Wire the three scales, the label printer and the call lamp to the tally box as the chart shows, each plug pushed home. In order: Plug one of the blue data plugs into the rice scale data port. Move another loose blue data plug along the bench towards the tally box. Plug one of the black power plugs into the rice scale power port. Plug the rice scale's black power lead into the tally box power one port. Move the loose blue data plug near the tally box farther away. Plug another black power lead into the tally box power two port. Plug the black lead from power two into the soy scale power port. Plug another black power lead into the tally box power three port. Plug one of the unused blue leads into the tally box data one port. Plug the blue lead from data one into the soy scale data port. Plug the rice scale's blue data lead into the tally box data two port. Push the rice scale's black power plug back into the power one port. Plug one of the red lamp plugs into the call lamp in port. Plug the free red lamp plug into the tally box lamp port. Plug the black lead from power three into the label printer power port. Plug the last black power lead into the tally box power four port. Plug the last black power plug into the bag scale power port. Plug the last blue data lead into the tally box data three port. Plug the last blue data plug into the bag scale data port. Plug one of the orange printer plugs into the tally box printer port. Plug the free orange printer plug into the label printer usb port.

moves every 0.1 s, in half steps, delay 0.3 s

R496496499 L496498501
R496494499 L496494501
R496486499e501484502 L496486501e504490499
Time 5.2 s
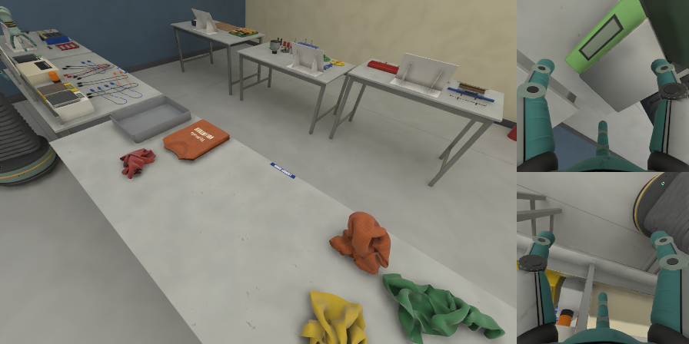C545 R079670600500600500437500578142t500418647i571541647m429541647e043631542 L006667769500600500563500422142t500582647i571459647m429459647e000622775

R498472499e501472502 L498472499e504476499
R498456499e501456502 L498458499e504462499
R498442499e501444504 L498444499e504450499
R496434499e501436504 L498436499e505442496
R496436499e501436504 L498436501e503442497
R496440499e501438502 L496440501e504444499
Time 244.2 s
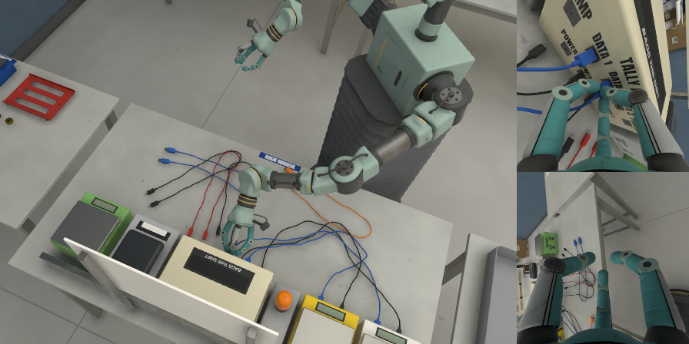C558 R494783544430567475563574522027t500479646i519511647m482511647e551717623 L493811368476560424485420442010t500504643i515494646m482492646e574754406

L573440511512504495500t500506502m503501501
L587452488513506493500t500503501m503502500
L595474464515506493500t500502500
L592494450515506493500
L582524447513504493500i500499500
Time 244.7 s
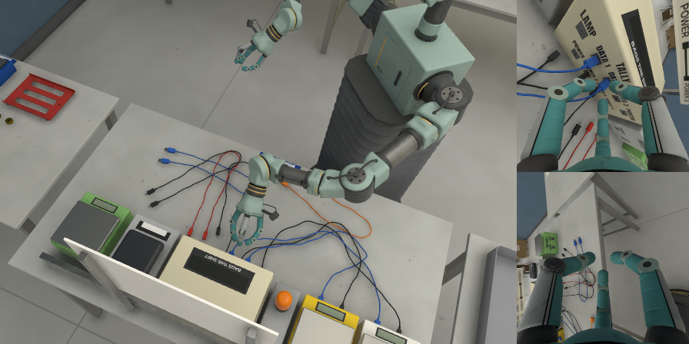C558 R494783544430567475563574522027t500479646i519511647m482511647e551717623 L501802373476563427482423439027t500520647i519490647m480489647e580749397

L567548454510504495500
L548572467
L531586480
L519594491
L512592499
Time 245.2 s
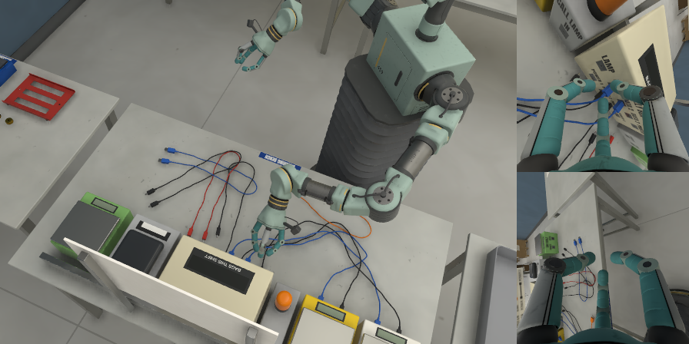C558 R494783544430567475563574522027t500479646i519511647m482511647e551717623 L516804365476570433477429434027t500521646i518489647m481490647e595747382

L508578505
L506560506m500499500
L504536504
hold
Lm500499500
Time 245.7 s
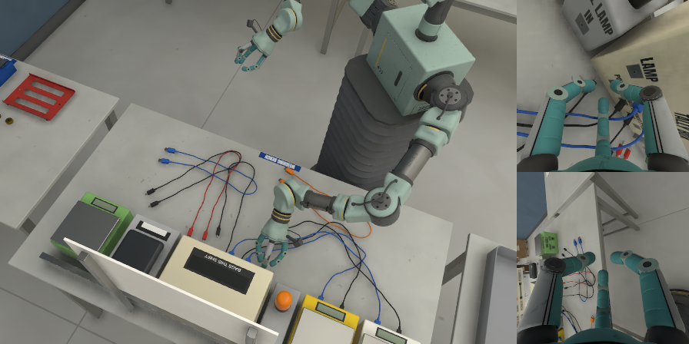C558 R494783544430567475564574522027t500479646i519511647m482511647e551717622 L519822363476571434476430433027t500521646i518489647m481490647e598755382

hold
hold
Lm500499500
hold
L500498500
Lm500499500
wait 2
L496512498m499499500
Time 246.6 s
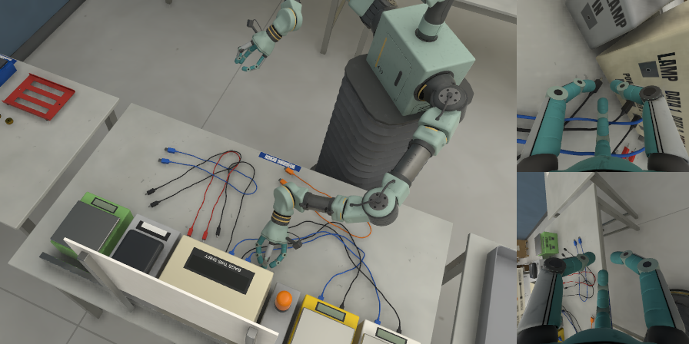C558 R494783544430567475563574522027t500479646i519511647m482511647e551717622 L519826364476571434476430433026t500521646i518489647m482489647e597758384

L492526495
L488540493
L489544491
L493542491
L496536494
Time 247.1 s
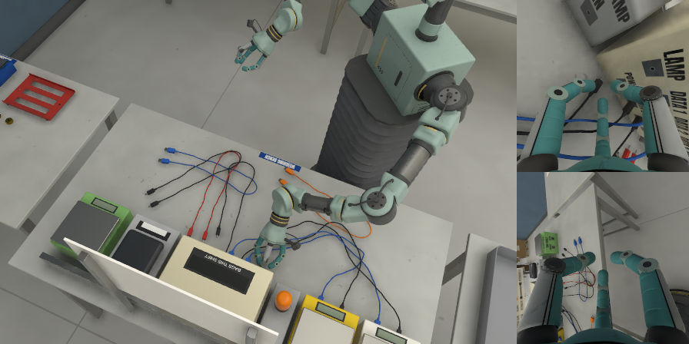C558 R494783544430567475563574522027t500479646i519511647m482511647e551717622 L518828363476571434476430433027t500521646i518489647m482489646e596759385

hold
L502512498
hold
Lm499497501
Li500497501m499496502
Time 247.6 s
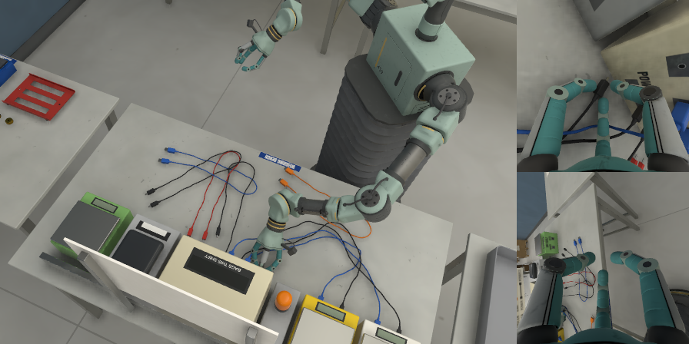C558 R494783544430567475563574522027t500479646i519511647m482511647e551717622 L516835362476571434476429433025t500521646i518491646m482491646e594763388

Lt500496500i497499501m502498501
Li496499501m503500501
L504504498500500498500t500496500i496500501m504500501
L504504498t500496500i496500501m504500501
Lt500496500i496500501m504500501
Lt500496500i498499500m502499500
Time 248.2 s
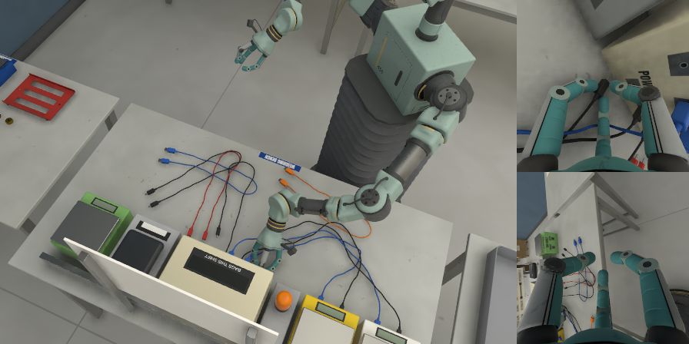C558 R494783544430567475563574522027t500479646i519511647m482511647e551717622 L516835362476571434476429433020t500518646i516493646m484493646e594763389

Lt500496500i500497500m500497500
Lt500496500
Lt500496500
Lt500499500i499498500m501498500
Lt500494496i491503496m509503496
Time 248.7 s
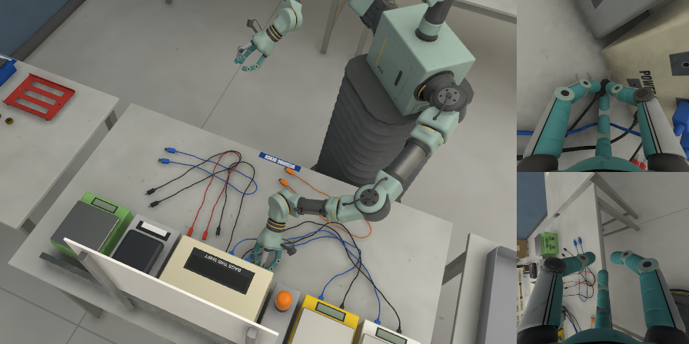C558 R494783544430567475563574522027t500479646i519511647m482511647e551717622 L516835362476571434476430433012t500513646i514495646m487495646e594763389

Lt500488493i483508491m517508491
L504500500t500484490i478510486m522510486
L504492500t500485492i479510487m521509487
L504482502
L504472504t500487493e501480492
L504462504i479509487
L504458504
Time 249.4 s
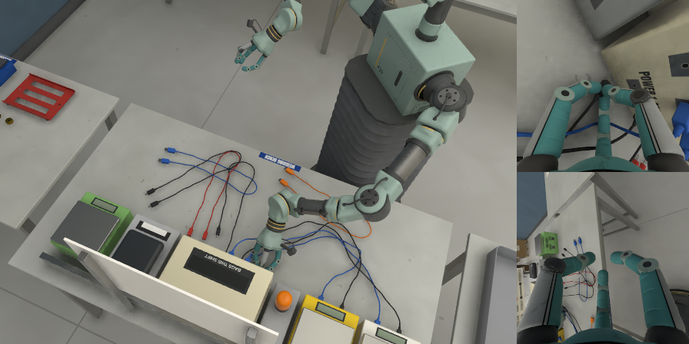C558 R494783544430567475563574522027t500479646i519511647m482511647e551717622 L516835362477571434476429433005t500507644i512496645m489496645e594763389

L506460504
L506472504
hold
hold
hold
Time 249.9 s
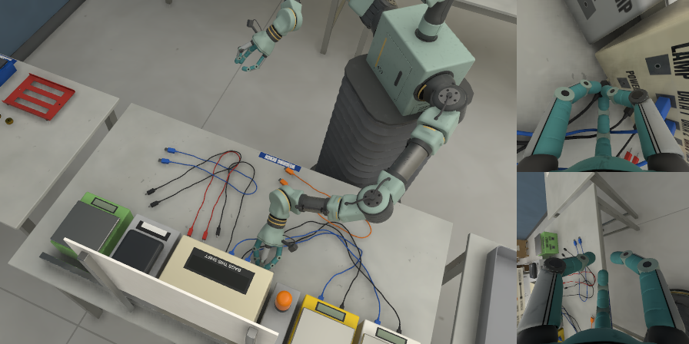C558 R494783544430567475563574522027t500479646i519511647m482511647e551717623 L517829363477571434475430433004t500505644i512496645m489495645e594759386

hold
L500496502501502516500
L498494504500504532500
L498494506499506544500
L498494504499506550500
L498496506501508550500
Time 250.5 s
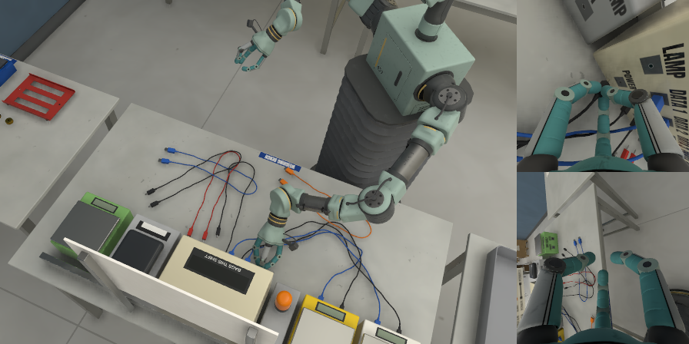C558 R494783544430567475563574522027t500479646i519511647m482511647e551717623 L516827363474570434478429433004t500505644i512496645m489495645e595759386

L496496504501508548500
L498496504500506536500
hold
hold
hold
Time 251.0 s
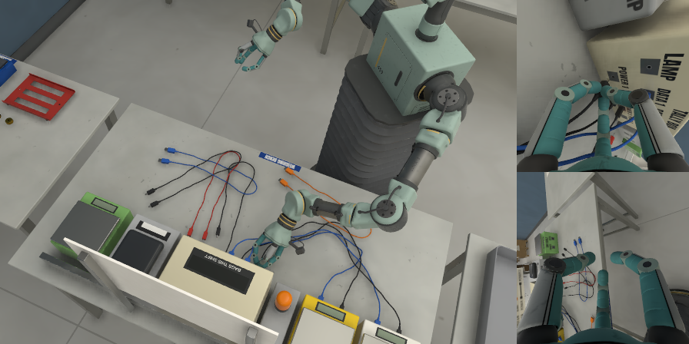C558 R494783544430567475563574522027t500479646i519511647m482511647e551717623 L515827364450558435499425434004t500505643i512496645m489495645e604762381

L502498500
hold
L500498498t500486491i475512482m524512483
L498498494500496500500i473512481m525513482
L495498492t500485490
L495498490i473512481
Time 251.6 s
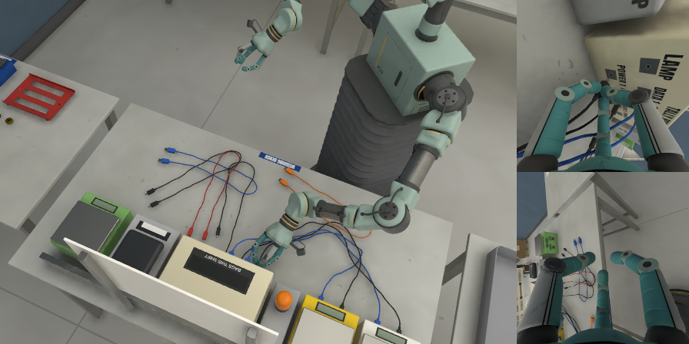C558 R494783544430567475563574522027t500479646i519511647m482511647e551717622 L514826364446554436503425434004t500505643i512496645m489495645e606764380

L495498488
L497496488
L497496486
L497496488
L497496488
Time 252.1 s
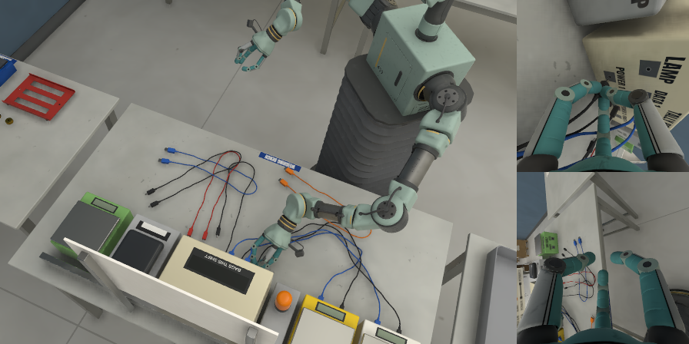C558 R494783544430567475563574522027t500479646i519511647m482511647e551717622 L513827362447554435504425434003t500504643i512496645m489496645e605764381

L499496488
L499496488t500488492
L497498486
L497498484
L495498482
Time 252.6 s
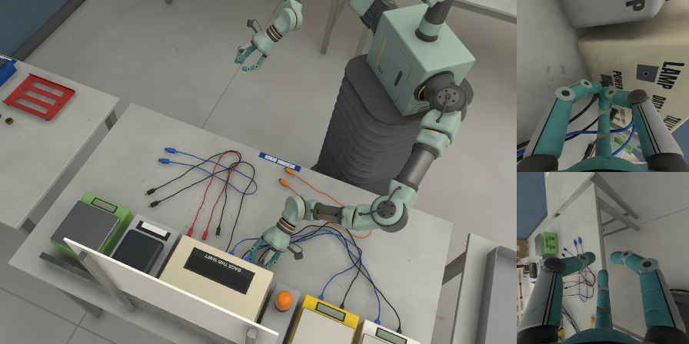C558 R494783544430567475563574522027t500479646i519511647m482511647e551717622 L512826360447555435504425434001t500502642i512496645m489496645e605763381

L495498480
L493498478
L494498476
hold
L499498488
